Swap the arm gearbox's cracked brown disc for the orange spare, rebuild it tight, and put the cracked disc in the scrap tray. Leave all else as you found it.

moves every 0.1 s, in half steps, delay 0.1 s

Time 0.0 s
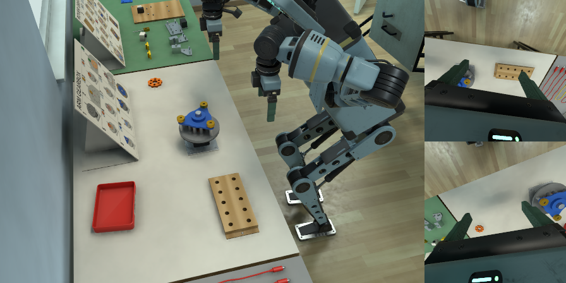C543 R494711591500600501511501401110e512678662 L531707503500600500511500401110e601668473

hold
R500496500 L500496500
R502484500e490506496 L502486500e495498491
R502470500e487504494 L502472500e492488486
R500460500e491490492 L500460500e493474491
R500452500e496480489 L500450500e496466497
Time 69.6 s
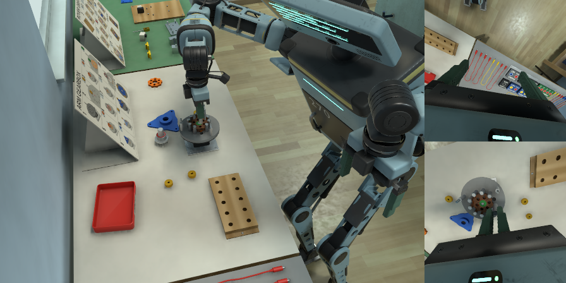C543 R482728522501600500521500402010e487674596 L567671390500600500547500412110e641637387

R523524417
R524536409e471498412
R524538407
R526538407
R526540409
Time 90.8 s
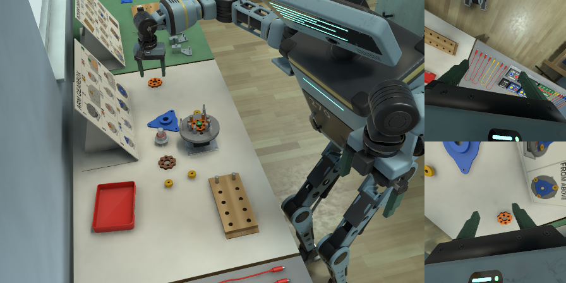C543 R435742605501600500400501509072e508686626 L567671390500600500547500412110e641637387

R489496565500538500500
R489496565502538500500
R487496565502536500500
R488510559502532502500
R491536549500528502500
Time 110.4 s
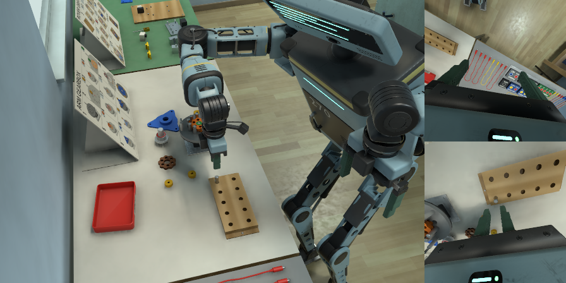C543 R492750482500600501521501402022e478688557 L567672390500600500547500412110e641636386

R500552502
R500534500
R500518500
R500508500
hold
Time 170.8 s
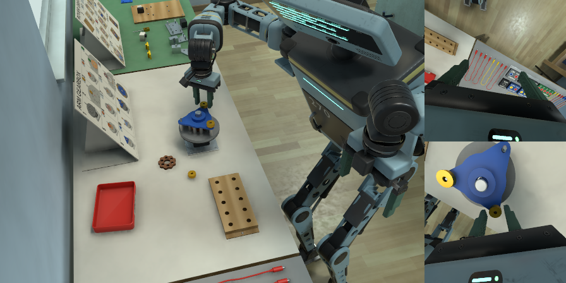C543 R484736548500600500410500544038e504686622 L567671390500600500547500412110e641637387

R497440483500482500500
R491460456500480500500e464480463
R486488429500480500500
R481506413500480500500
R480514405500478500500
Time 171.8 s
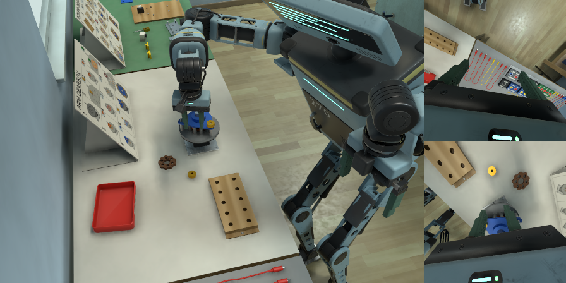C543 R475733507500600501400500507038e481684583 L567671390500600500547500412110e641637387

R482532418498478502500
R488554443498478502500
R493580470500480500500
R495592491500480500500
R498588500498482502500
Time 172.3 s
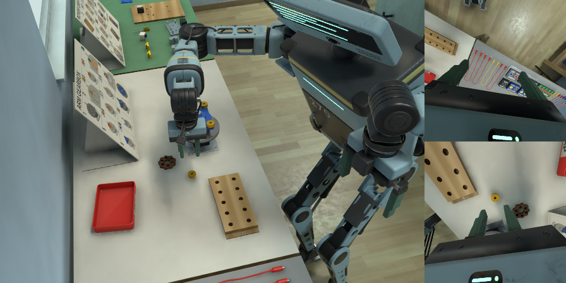C543 R472750494500600501401500487038e478691570 L567671390500600500547500412110e641637387

R500566502498488502500
R500542502
R500520500
hold
R500500500500500500500
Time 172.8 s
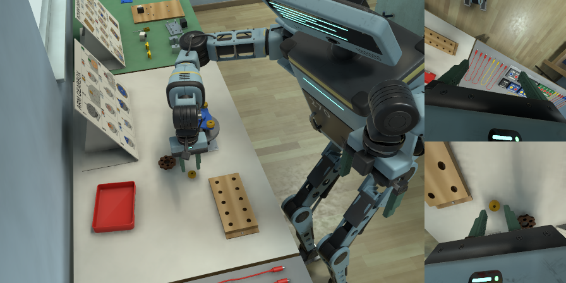C543 R472760494500600500402500482038e478696570 L567671390500600500547500412110e641637387

R502500500
hold
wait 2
R500510498500500500503
R502522498
R502530500
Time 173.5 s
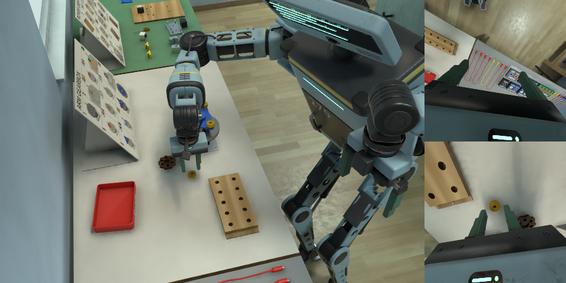C543 R472761494500600500402500482038e479696570 L567671390500600500547500412110e641637387

R502530500
R500524500
R500518500
R500510500
R500504500
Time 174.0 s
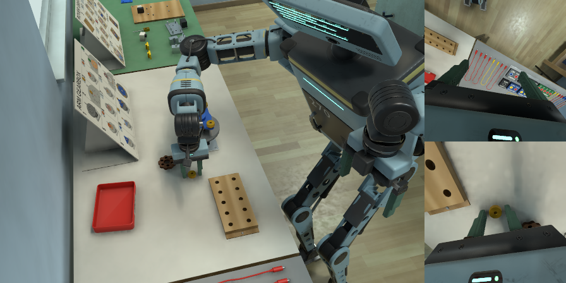C543 R473768494500600500402500482041e479700569 L567671390500600500547500412110e641637387

hold
hold
hold
R500500500500500500460
hold
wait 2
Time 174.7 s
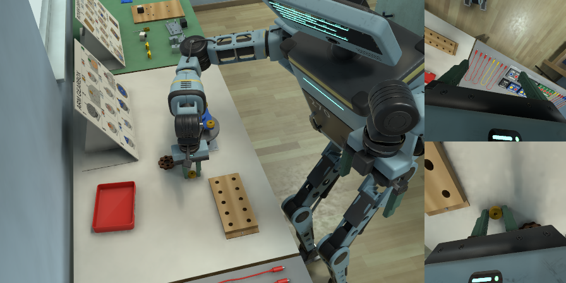C543 R473768494500600500402500482026e479700569 L567671390500600500547500412110e641637387

hold
hold
R500492500500498500500e498488500
R500480500500496500500
R500468502500486500500
R500464502500474500500
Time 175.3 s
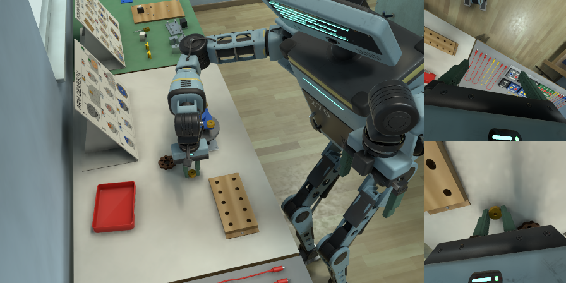C543 R473765494500600500402500479026e479697569 L567672390500600500547500412110e641637386

R499462506500466500500
R498464510500464500500
R495466515500464500500
R494470521500464500500
R496470526500464500500
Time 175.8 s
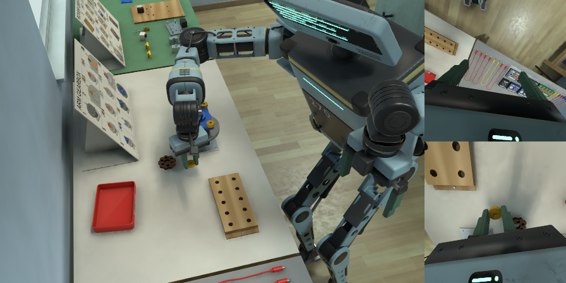C543 R472756496500600500414500449026e479693574 L567671390500600500547500412110e641637386

R495472528502464500500
R493474527502464500500
R493472527500464500500
R495472528500464500500
R493472529500464500500
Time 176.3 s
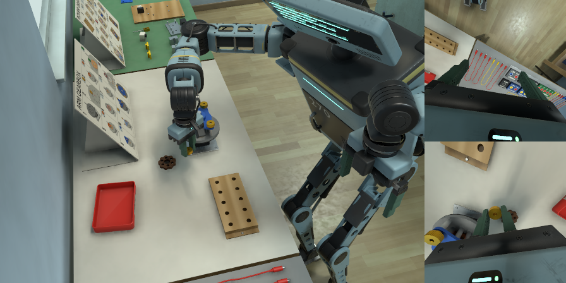C543 R470748504499600500436500423026e480689581 L567671390500600500547500412110e641637386

R493472529500464498500
R493472529500464498500e508482526
R493474527500464500500
R495474528500464500500
R495472530502464500500
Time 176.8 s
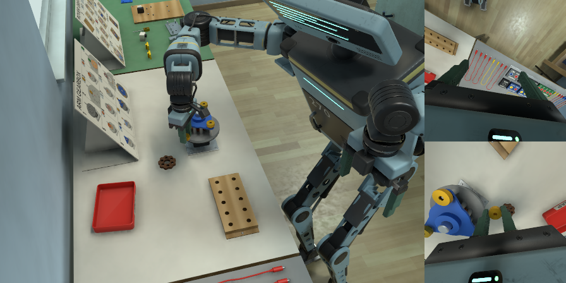C543 R469741512500600500466500406026e482685588 L567671390500600500547500412110e641636386

R493472529502464500500
R493472527500464500500
R493472527500464500500
R493472529500464500500
R495474530500464500500
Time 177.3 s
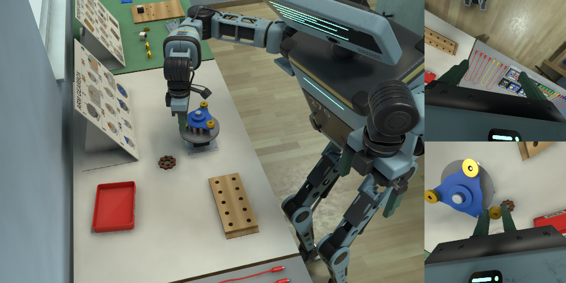C543 R467733520500600500501500400026e485683595 L567671390500600500547500412110e641636386

R493472527500464500500
R493472527500464500500
R493476527500464500500
R496482526500466500500e511490520
R497492520502466500500
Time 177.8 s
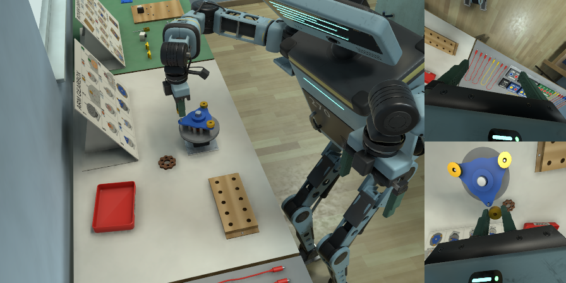C543 R465726527500600500534500406026e488681601 L567671390500600500547500412110e641637386

R495502515502464502500
R496514510500464500500
R499526506500464500500
R499532504500472500500
R500534502500484500500
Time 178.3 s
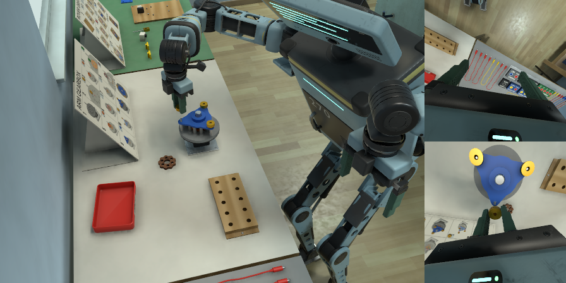C543 R465729530500600500563501423026e489683603 L567671390500600500547500412110e641637387

R500526500500494500500
hold
hold
R500500500
hold
hold
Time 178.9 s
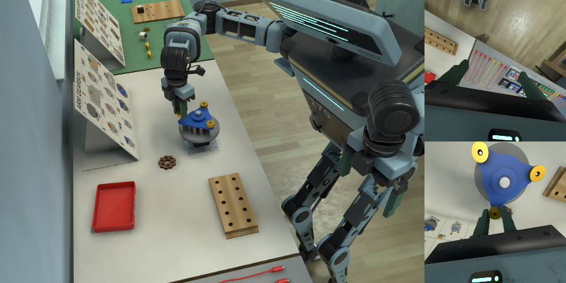C543 R465734530500600500567500426026e489685603 L567671390500600500547500412110e641637387

R500508500
R500514500
R500516500
R500516500
R500516500
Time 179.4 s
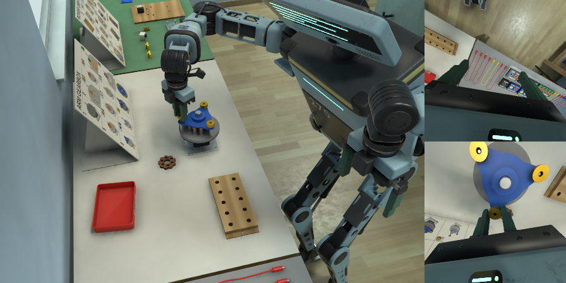C543 R465737530500600500567500425026e489685603 L567671390500600500547500412110e641637387

R500514500500504500500
R500506500500528500500
R502502500500554500500e500494500
R502502500500568500500
R502502500500564498500
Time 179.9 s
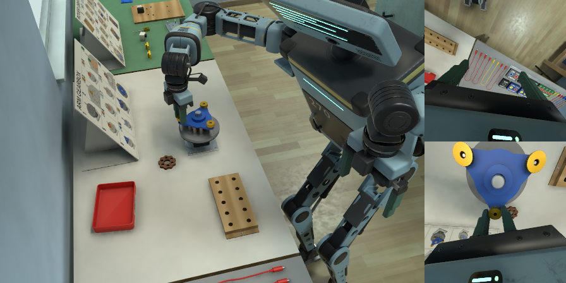C543 R465738530499600500544500410026e489686603 L567672390500600500547500412110e641637387

R502502500500540498500
hold
R502502500500502500500
hold
hold
R502502500500500500510
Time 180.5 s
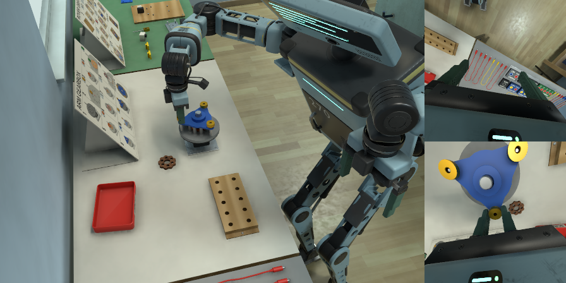C543 R465738530499600500521500402026e489686603 L567671390500600500547500412110e641637387

R502502500500500498504
hold
hold
R487500502
R465498504
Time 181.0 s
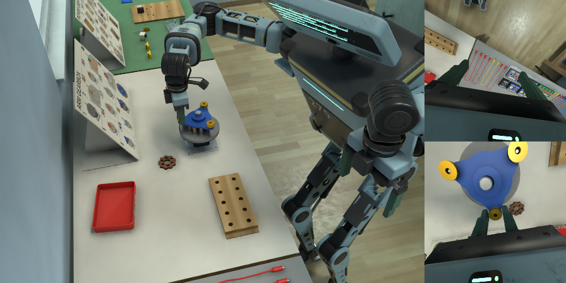C543 R465739530500600500521500402030e489686603 L567671390500600500547500412110e641637387

R464498496
R480498484
R521500483
R563500499500500502500
R568500518
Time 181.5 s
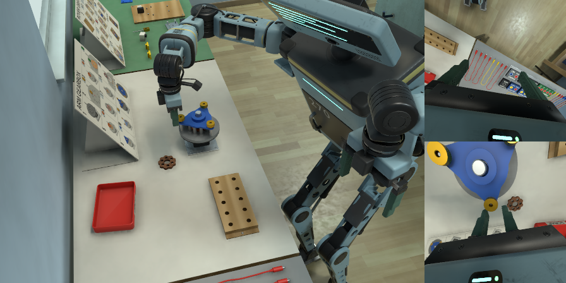C543 R462739529499600501520501402031e488686602 L567672390500600500547500412110e641637387

R539500523
R485500518e508494512
R437502499
R430500484
R461502479
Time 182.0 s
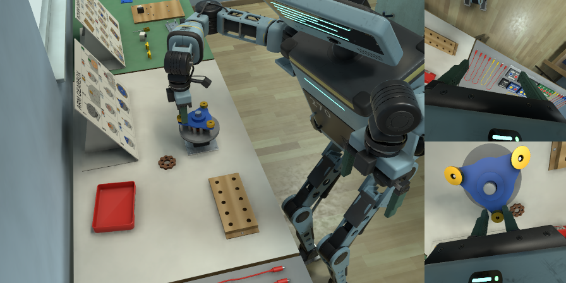C543 R462739530500600500522500402030e488686602 L568672390500600500548500412110e642637386

R515500482
R563498499
R568498518
R537498523
R485500518
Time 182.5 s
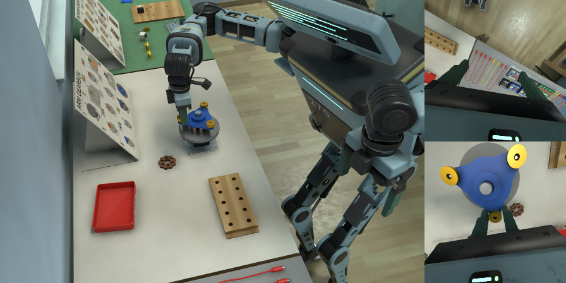C543 R468739531499600500521501402030e490686604 L567671391500600500547500412110e641637387

R437502499
R430502484e480494466
R461500479
R515500482
R563498499
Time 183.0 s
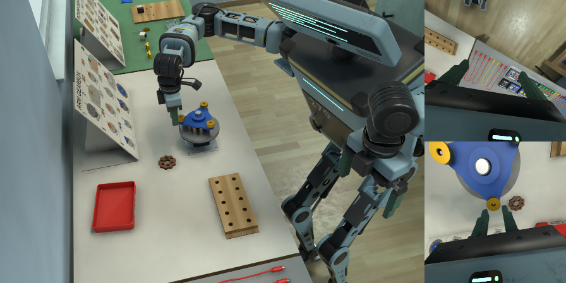C543 R459739529500600500521500402030e487686600 L567672390500600500547500412110e641637386

R568500518
R539498523
R485500518
R437502499
R430502484
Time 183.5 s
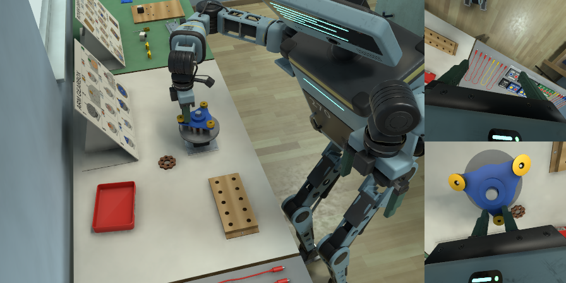C543 R467738531500600500522500402031e489686604 L568671390500600500548500412110e642637387

R463502479
R515502482
R563500499e509494516
R568498518
R539498523
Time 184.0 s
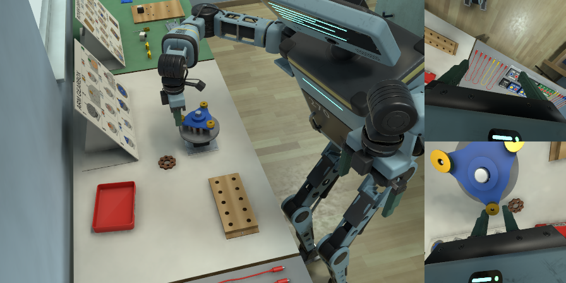C543 R464739530499600501520501402031e488686602 L567671390500600500547500412110e641637387

R485500518
R437500499
R428500483
R461502479
R515502482
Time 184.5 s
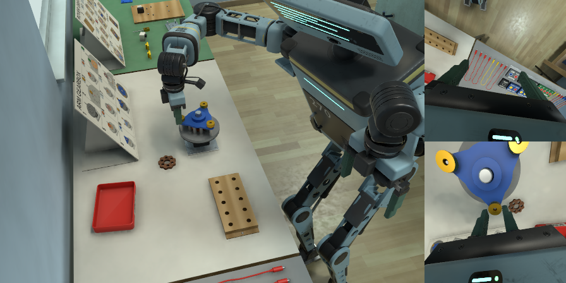C543 R460739530500600500521500402030e488686602 L567672390500600500548500412110e642636386

R563498499
R568498518
R539498523
R485498518
R437500499e489492482
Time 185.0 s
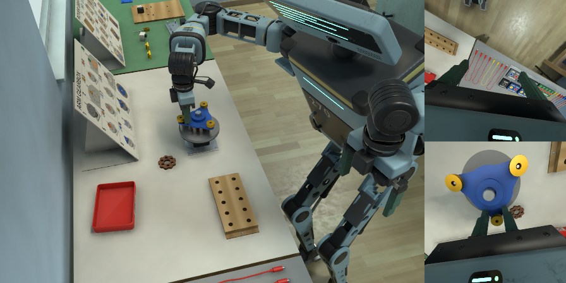C543 R470739532499600500521500402030e491687606 L567671390500600500547500412110e641636387

R428502483
R461502479
R511500484
R555498501
R558498516
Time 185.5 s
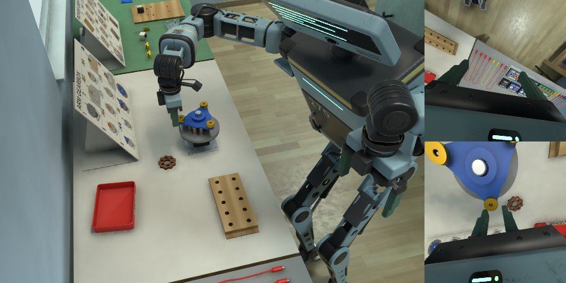C543 R461739528500600500521500402030e487686600 L567671390500600500547500412110e641637387

R533498518
R489500514
R455502500
R449502491
R472502483
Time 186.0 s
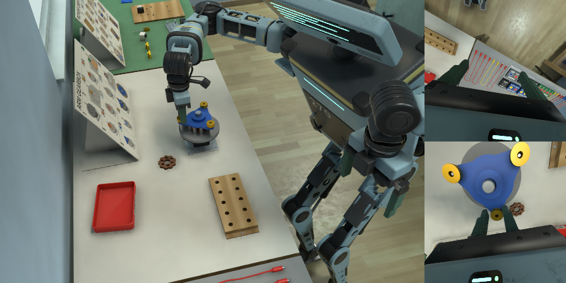C543 R463739530500600500521500402030e489686602 L567672390500600500548500412110e642637386

R510500488
R545500500
R549500511
R528500517
R489500514e508494514
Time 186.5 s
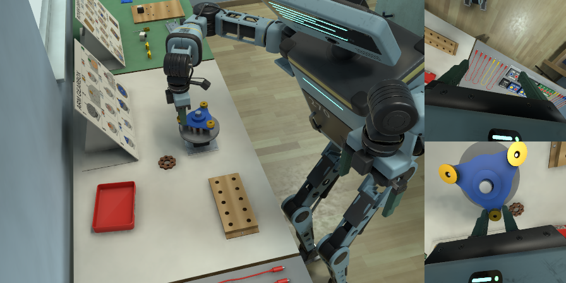C543 R468739531499600500521501402030e490687605 L567671390500600500547500412110e641637387

R455500500e494492489
R449500489
R471500483
R508500487
R545500500
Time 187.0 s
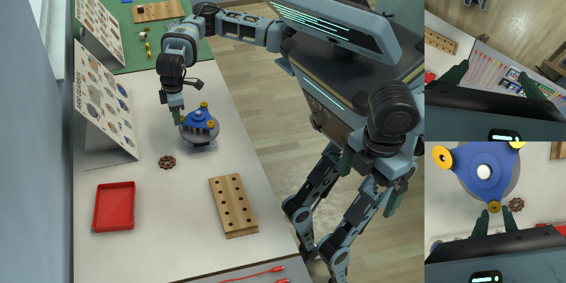C543 R461739529500600500521500402030e488686601 L567672390500600500547500412110e641636386

R553500511
R531498518
R500500512
R478502496
R473502489
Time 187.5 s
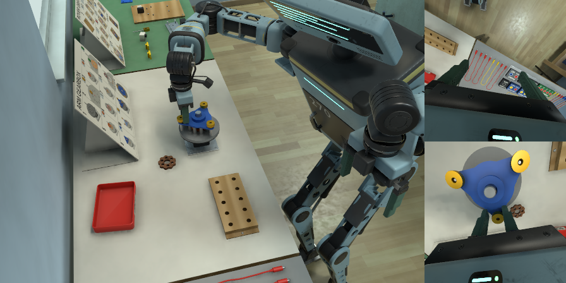C543 R467739531500600500521500402030e490686604 L567671390500600500547500412110e642636386

R485500493
hold
hold
hold
hold
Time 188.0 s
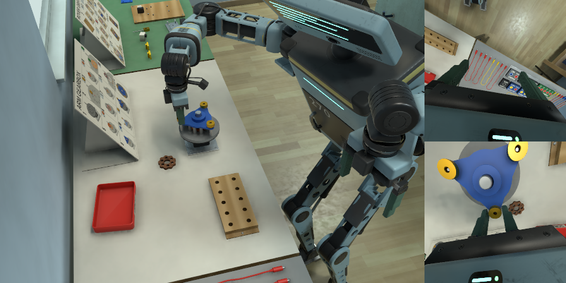C543 R465739530500600500521500402030e489686603 L567671390500600500547500412110e641636386

hold
hold
R500500500500500500470
hold
hold
hold
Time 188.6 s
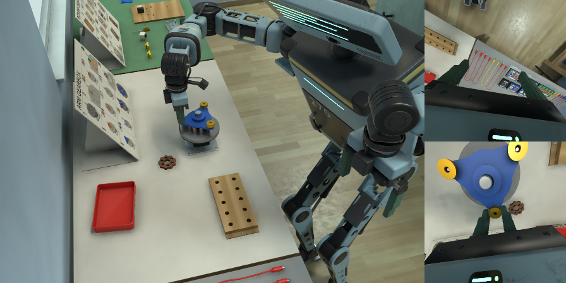C543 R464739530500600500521500402025e489686603 L567671390500600500547500412110e641636386

R500500500500516500500
R500500500500544500500
R500500500500572500500
R500500500500594500500e500494500
R500500500498606500500
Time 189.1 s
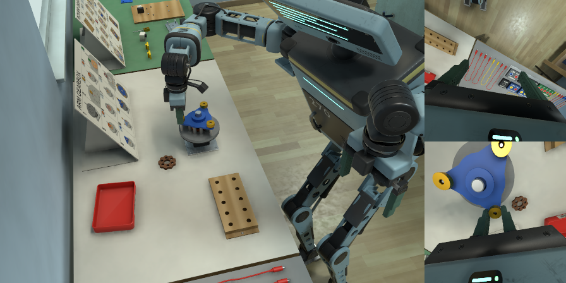C543 R464739530499600501483501401025e489686603 L567671390500600500547500412110e641636386

R500500500498612500500
R500500498498610498500
R500500498500610500500e498496498
R500500500500604500500
R500500500500586500500
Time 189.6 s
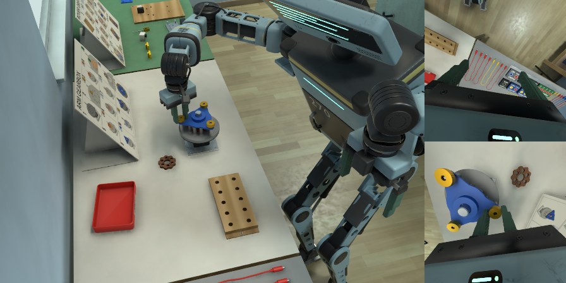C543 R465739530500600500411500453026e489686603 L567672390500600500547500412110e641637386

R498500500500560500500
R500500500500530500500
hold
hold
R500500500500522500500
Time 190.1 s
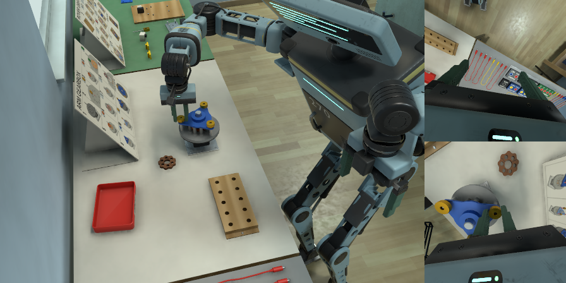C543 R465739530500600500400500496026e489686603 L567671390500600500547500412110e641637387

R500500500500540500500
R500500500500530500500
hold
hold
R500500500500502500513
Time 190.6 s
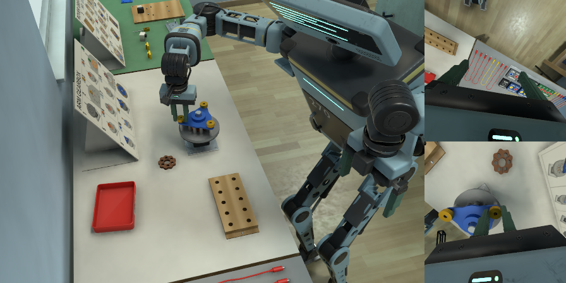C543 R465739530500600500401500515025e489686603 L567671390500600500547500412110e641637387

hold
hold
hold
R500498500500498500500
R500488500500490500500
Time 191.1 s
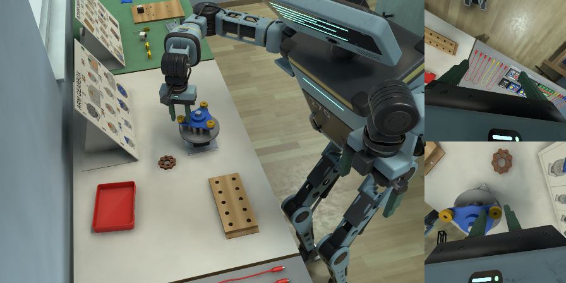C543 R465739530500600500401500515038e489686603 L567671390500600500547500412110e641637387

R500476500500480500500
R500464500500472500500
R498458498500466500500e499478496
R493462491500462500500
R491474484500462500500
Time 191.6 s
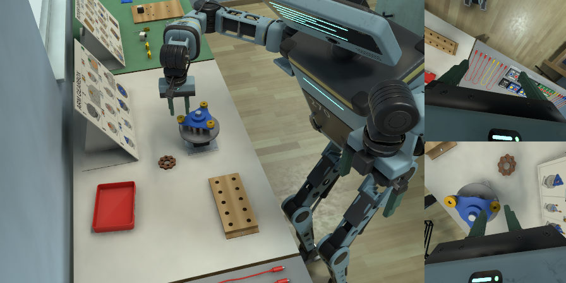C543 R464730530500600500401500488038e488682602 L567671390500600500547500412110e641636387

R484492475500464500500
R478504466500464500500
R474514461500462500500
R473520459500462500500
R473522457500464502500
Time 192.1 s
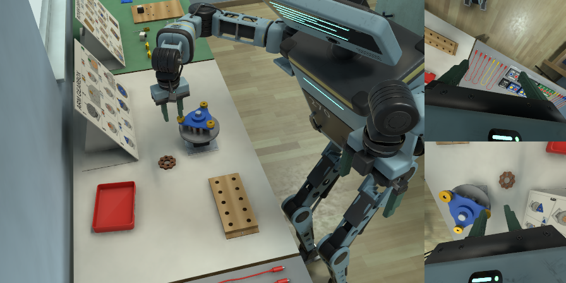C543 R458731521500600500411500454038e484683592 L567671390500600500547500412110e641637387

R473522457500464502500
R474524461500464500500
R478528466500464500500
R482534475500464502500
R489542484500462502500
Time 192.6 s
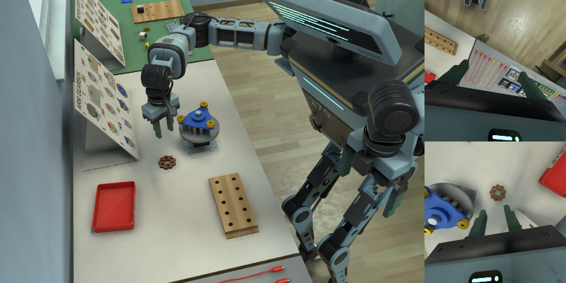C543 R452738511500600501432500426038e480686582 L567671390500600500547500412110e641636387

R493548491500462500500
R498550498500466500500e499514496
R500546500498476500500
R500536500498488500500
R500520500
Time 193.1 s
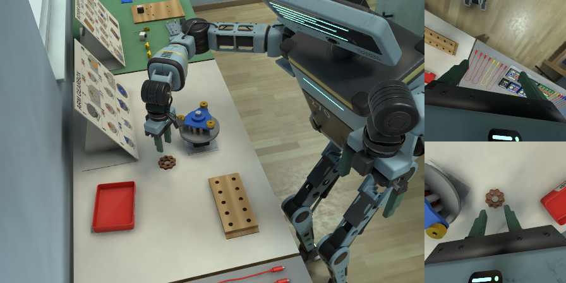C543 R451750510500600500453500412038e480690580 L567672390500600500547500412110e641637386

R500506500
hold
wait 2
R500512500500500500534
R500526500
R502544500
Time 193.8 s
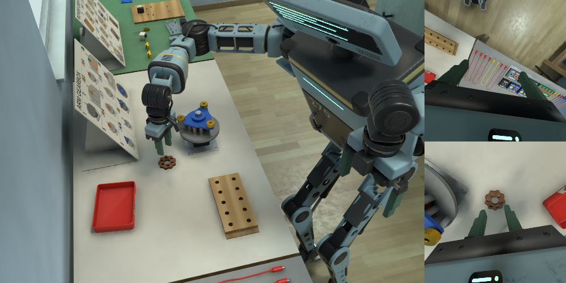C543 R451753510500600500454500411047e480691580 L567671390500600500547500412110e641637387

R502554500
R502552500
R500544500
R500532500
R500522500
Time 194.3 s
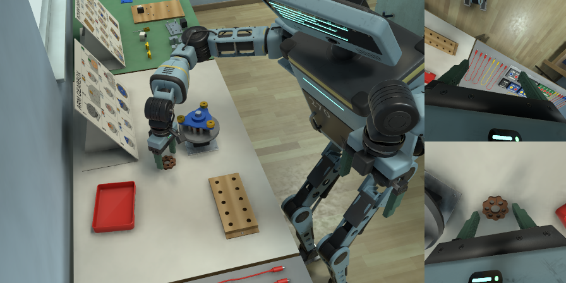C543 R451766510500600500454500411072e480697580 L567671390500600500547500412110e641637387

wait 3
R500500500
hold
hold
R500500500500500500460
R500500500500500500460
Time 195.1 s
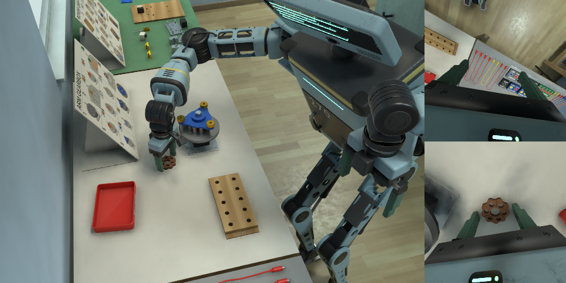C543 R451768510500600500454500411072e480698579 L567671390500600500547500412110e641637387

R500500500500500500460
R500500500500500500460
R500500500500500500490
R500500500500500500490
R500492500500500500490
R500478500
R492458490501496504500
